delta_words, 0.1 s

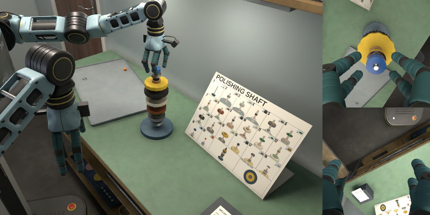R -208 459 451, 0 100 0, -20 0 98, 112, tips 19 -66 131, 19 66 131, -19 66 131, -19 -66 131. L -18 495 915, 0 100 0, -49 0 -87, 48, tips 19 32 131, 19 -32 131, -19 -32 131, -19 31 131. Base. Camera 812, 0 60 80, 100 0 0

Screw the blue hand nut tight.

R right 0 tipaway 0 L left 1 down 2 away 1 close 10t500495500i500505500m500505500r500495500 B500500500
